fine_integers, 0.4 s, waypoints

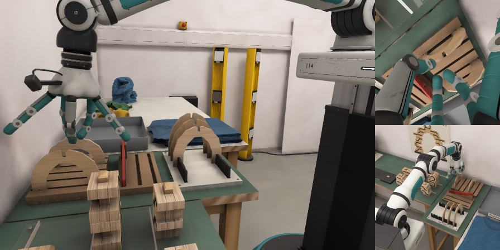R 826 -59 147, 12 -2 -99, -13 -99 0, 20, tips 0 -18 146, 113 -37 129, 10 15 147, -10 14 147, -112 -37 129. Base. Camera 781 525 320, -35 -90 -26, -93 36 2
82600,-5880,14730,31210,-1995,1936,1959,0,-1769,14637,11264,-3684,12923,1041,1456,14666,-1037,1446,14679,-11249,-3686,12944,0,0,0

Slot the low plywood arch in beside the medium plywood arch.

83169,-5839,13440,31214,-1991,2062,1946,0,-1766,14681,11293,-3658,12936,1002,1457,14710,-1006,1453,14687,-11277,-3656,12950,-17,4,-1
